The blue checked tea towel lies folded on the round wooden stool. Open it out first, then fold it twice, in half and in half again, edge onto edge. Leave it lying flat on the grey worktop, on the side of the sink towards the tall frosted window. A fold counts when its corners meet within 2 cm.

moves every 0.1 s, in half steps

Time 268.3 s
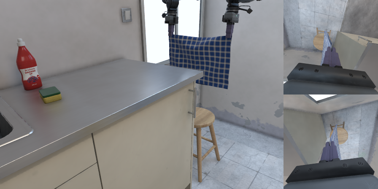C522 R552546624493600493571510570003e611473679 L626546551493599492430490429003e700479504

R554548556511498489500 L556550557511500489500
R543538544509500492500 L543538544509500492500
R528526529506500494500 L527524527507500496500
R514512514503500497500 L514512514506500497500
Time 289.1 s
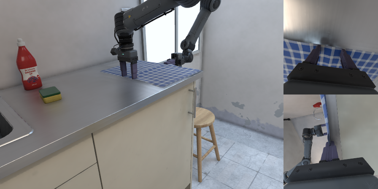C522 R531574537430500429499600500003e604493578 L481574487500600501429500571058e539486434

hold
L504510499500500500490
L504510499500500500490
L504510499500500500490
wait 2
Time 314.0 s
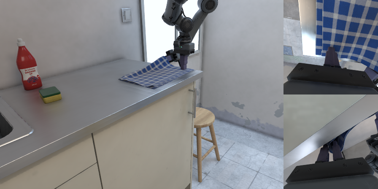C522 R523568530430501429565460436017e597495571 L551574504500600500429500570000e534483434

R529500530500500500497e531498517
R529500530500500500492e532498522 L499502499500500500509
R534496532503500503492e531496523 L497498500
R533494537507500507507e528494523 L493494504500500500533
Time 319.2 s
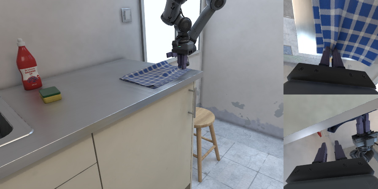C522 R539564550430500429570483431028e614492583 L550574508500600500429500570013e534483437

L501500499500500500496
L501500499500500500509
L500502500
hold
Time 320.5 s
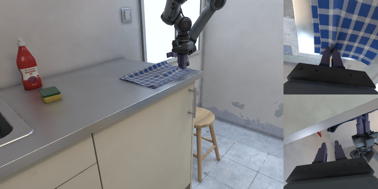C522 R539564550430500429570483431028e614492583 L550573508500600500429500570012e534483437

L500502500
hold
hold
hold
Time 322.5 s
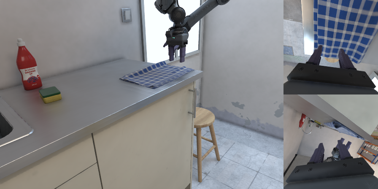C522 R537553550449523417574561471046e626484594 L541562501500600500428500570054e523474433

R499498499528484514504 L485496490500500500503
R497498497530484516500 L486496489e487488490
R496498499528486517500 L485494490500500500505e485484493
R497498500528486517500 L483494488
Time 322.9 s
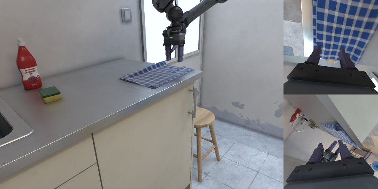C522 R536553549455535418567574495050e627482598 L538561499500600500428500570059e520471431

R497498500528486517504 L485496487
R497498500528486517500 L483496488
R496496499528484517500 L485494490
R494496500528484514500 L485494490
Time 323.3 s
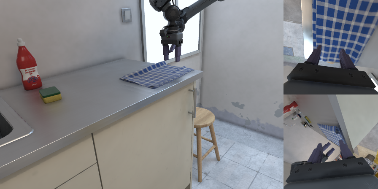C522 R535552549459547422556581519054e627479601 L535560496500600500428500570059e519469428

R494498500528486514503 L485496490500500500504
R494500500528486517500 L486496489
R494498500528486517500 L486494489500500500506
R494498500528486517500 L483494488
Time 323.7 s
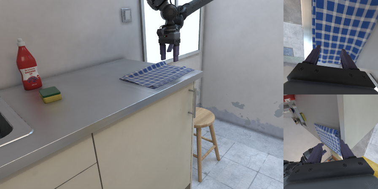C522 R534552549460558429542580543057e628476604 L531558494500600500428500570065e517468425

R494500500528486517504 L483496488
R494498500528486517500e504496504 L486496489
R494498500530486516500 L485496487
R494500500530486516500 L483496488
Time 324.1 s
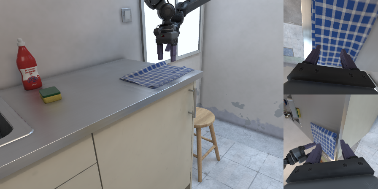C522 R533551549459568439526573564061e628475606 L528558491500600500428500570065e516467422

R493500498528484517504 L485496490500500500504
R493498498528484517500 L486498489
R493498498528486514500 L485498487500500500506
R492498497525490512500 L482498487
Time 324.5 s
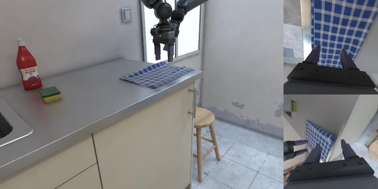C522 R531551549457575450510559580065e628474607 L524557488500600500428500570069e516465420

R487496496524494507506 L480498486500500500510
R483498488520506495500 L473498478
R478498480516518482504 L465498473500500500503
R475500471513522476500 L461500471
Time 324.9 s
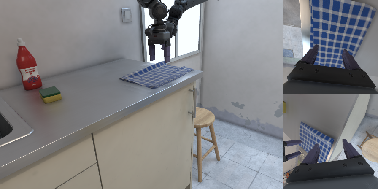C522 R527551545460584464519546587075e624477604 L518557484500600500428500570078e515463415

R473504473514524475505 L464502471500500500504
R476508470513524473500 L465502470
R475506469512522475504 L465502470500500500503
R475506469513522476500e423540433 L464502471
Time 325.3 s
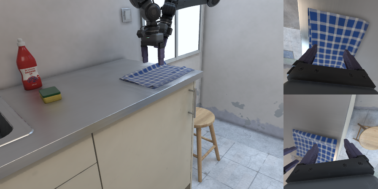C522 R522552539472594479542532585084e610486594 L510557477500600500428500570085e514461410

R476506470514524475504e418536421 L462504473500500500504
R476506467513524473500 L462504470
R474502464512522475504e395506435 L465502473500500500503
R476498462507516482500e378468496 L473502478
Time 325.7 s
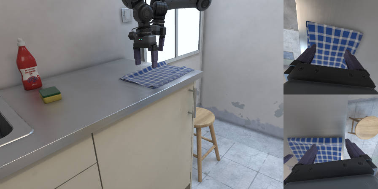C522 R516553531486599491560516578092e590491578 L502558471500600499428501570092e514458406

R486502480507512485500e375434544 L479502484
R496506499509512483500e393432537 L482502487
R496506496507512485500e414446509 L482502487
R493504484506512486500e428456492 L485502484
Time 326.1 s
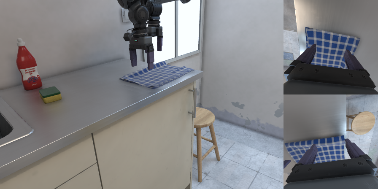C522 R514554528496600498568504573092e567478584 L498558468500600500428501570092e514457404

R492502489506510489500e444464488 L486500489
Re470480493 L492500494
hold
hold
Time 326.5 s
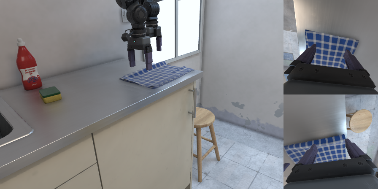C522 R513554527500600500571500571092e559474582 L496558467500600500428500570092e514456403

hold
R506520492e499500499 L500514500
R512542483e496500493 L500528500
R517556478e500508486 L503536500
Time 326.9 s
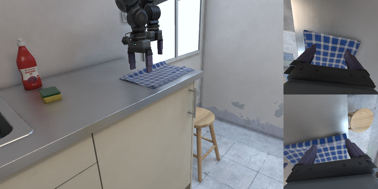C522 R515560525500600500570500571092e559474582 L496562467500600499428501570092e514458404

R514558478 L501538501
R510550487 L501536501501500501500
R499536499 L500532500
R491530508 L500528500
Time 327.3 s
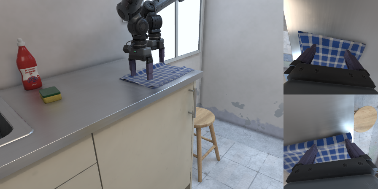C522 R516570523500600500570500571092e560476578 L496570467500600500428500570092e516461406

R490526510 L500524500
R494516506 L500514500
hold
L500500500
hold
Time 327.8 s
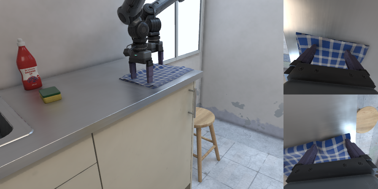C522 R515573524500600500570500571092e560476578 L497573467500600500428500570092e517463407

hold
R500502500
R500504500 L500502500
R500506500 L500504500
hold
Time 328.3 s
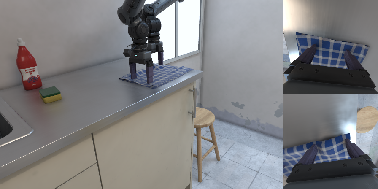C522 R515573524500600500570500571092e560477578 L496573467500600500428500570092e517463408

R501506501 L500502500
L500504500
hold
L500504500
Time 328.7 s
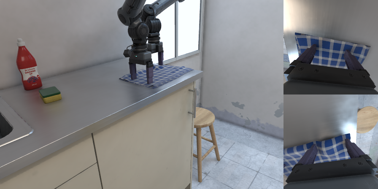C522 R515574524500600500570500571092e560477577 L496574467500600500428500570092e517463408

hold
hold
hold
R489506489 L490502487
R478506477 L479502476
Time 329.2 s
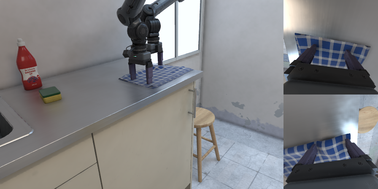C522 R513574523500600500570500571092e559477576 L495574466500600500428500570092e517463407

R471504470 L471502467
R472504469 L471504470
R472504471501502501500 L471504470
R473502473 L472500469
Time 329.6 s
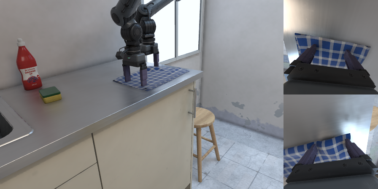C522 R507574517501600501571499571092e554475567 L489574459500600500428500570092e516461405

R483484480 L483482477
R494460494 L494460491
R501442507 L500442500500502500500
R507432513 L503432497
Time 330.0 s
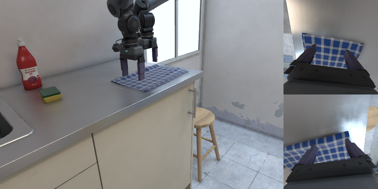C522 R506564516500600501571500570092e553474568 L488564457500600500429500570092e515457401

R511424517e492478541 L504422493
R511420520e480460545 L507420493
R510432519e475456538 L504434496
R508452511e478462527 L503456497
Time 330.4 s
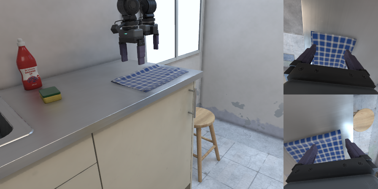C522 R509549520499600501571500570092e550467577 L489548456499600500429499570092e514450394

R507478504e487480513 L503480497
R501494501 L501492499
hold
hold
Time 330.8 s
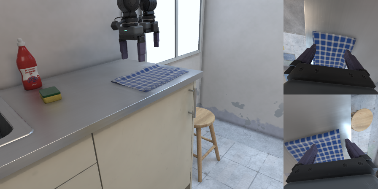C522 R509547520500600501571500570092e548464579 L489547455500600500429500570092e514449393

R500500500
hold
hold
hold
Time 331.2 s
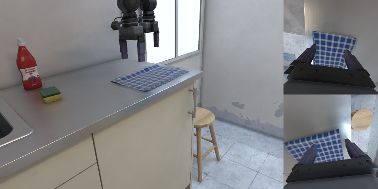C522 R509547520500600501571499570092e548464579 L489547455500600500429500570092e514449393

hold
hold
hold
hold
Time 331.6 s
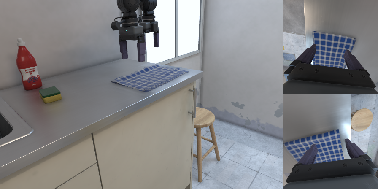C522 R509547520500600501571499570092e548464579 L489547455500600500429500570092e514449393

done
